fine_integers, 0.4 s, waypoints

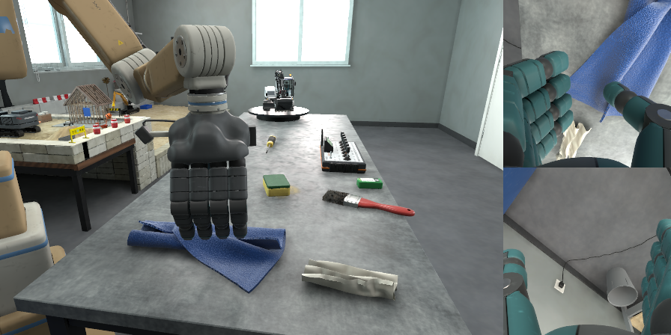R 662 -241 178, 0 0 -100, 0 100 0, 156, tips 0 -96 181, 43 93 184, 14 93 184, -14 93 184, -43 93 184. L 554 379 111, 2 1 -100, -83 56 -1, 41, tips 0 35 180, 43 -32 183, 14 -32 183, -14 -32 183, -43 -32 183. Camera 1003 144 368, -78 54 -32, 57 82 0
66217,-24135,17806,-9,31415,-64,15640,0,-9582,18063,4273,9286,18367,1424,9286,18367,-1424,9286,18367,-4273,9286,18367,55361,37923,11143,-14712,27502,54,4087,0,3470,18026,4273,-3196,18316,1424,-3196,18316,-1424,-3196,18316,-4273,-3196,18316

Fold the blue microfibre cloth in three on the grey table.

66256,-24135,17750,-8,31439,-21,15640,0,-9581,18064,4273,9284,18368,1424,9284,18368,-1425,9284,18368,-4273,9284,18368,63298,39449,7684,-15819,27150,-104,4166,0,3529,18038,4273,-3125,18305,1424,-3225,18305,-1424,-3225,18305,-4273,-3125,18305
